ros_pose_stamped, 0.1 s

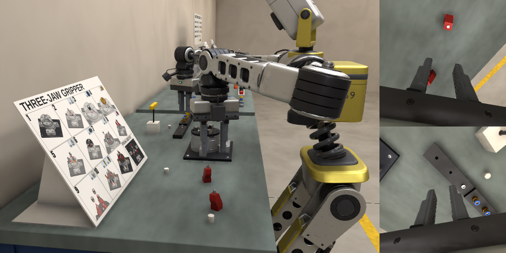R 442 -209 964, 0 0 -100, 85 -52 0, 23. L 296 300 980, 0 0 -100, -95 -30 0, 36. Base. Camera 242 1135 1257, 13 -96 -26, -99 -13 0
right_pose: {position: {x: 0.4425, y: -0.2093, z: 0.9636}, orientation: {x: -0.872, y: -0.489, z: -0.001, w: 0.002}}
right_gripper: {position: 0.0227}
left_pose: {position: {x: 0.2956, y: 0.3001, z: 0.9798}, orientation: {x: 0.807, y: -0.591, z: 0.001, w: 0.001}}
left_gripper: {position: 0.0360}
base: {forward: 0.0000, left: 0.0000, turn_left: 0.000}

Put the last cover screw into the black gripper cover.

right_pose: {position: {x: 0.4489, y: -0.2274, z: 0.9587}, orientation: {x: -0.831, y: -0.556, z: 0.000, w: 0.002}}
